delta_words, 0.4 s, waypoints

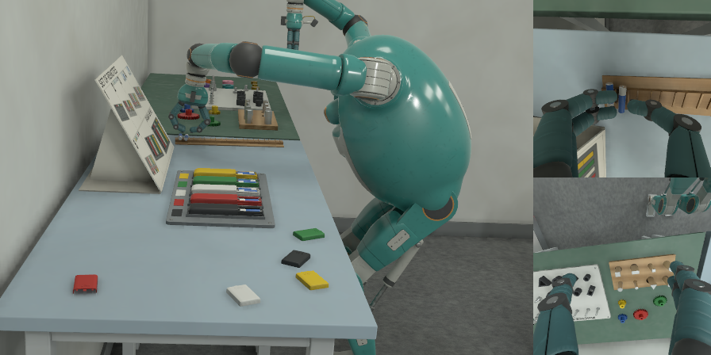R 107 307 2512, 0 100 0, -2 0 -100, 126, tips 0 -75 146, 12 74 147, -12 74 147. L -212 505 2091, -13 99 -1, 99 13 6, 12, tips 0 15 129, 12 -14 131, -12 -14 131. Base. Camera 537, 2 29 96, 100 -6 0

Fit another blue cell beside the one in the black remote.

R right 0 L left 4 down 13 near 4 tipaway 1 tipright 10 open 1t500500500i500500500m500499500 B500500500
